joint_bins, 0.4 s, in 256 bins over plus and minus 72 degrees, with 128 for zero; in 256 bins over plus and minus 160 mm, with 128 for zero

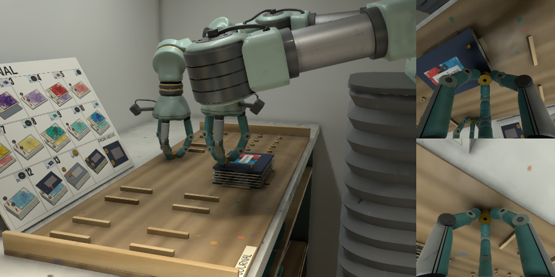R joints 86 7 -106 47 -108 90 -78, 638 -85 25, 0 0 -100, 1 -100 0, 20, tips 0 -19 147, 15 9 147, -15 8 147. L joints 75 22 -79 104 -144 121 132, 460 58 70, 0 0 -100, -6 100 0, 19, tips 0 17 146, 17 -9 146, -14 -9 146. Torso joints 337. Base. Camera 201 937 325, 31 -92 -23, -95 -32 0

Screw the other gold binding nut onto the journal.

128 128 128 128 128 128 128 9 128 128 128 128 128 128 128 128 128 128 127 128 127 128 128 128 7 128 128 128 128 128 128 128 128 128 128 128 128 128
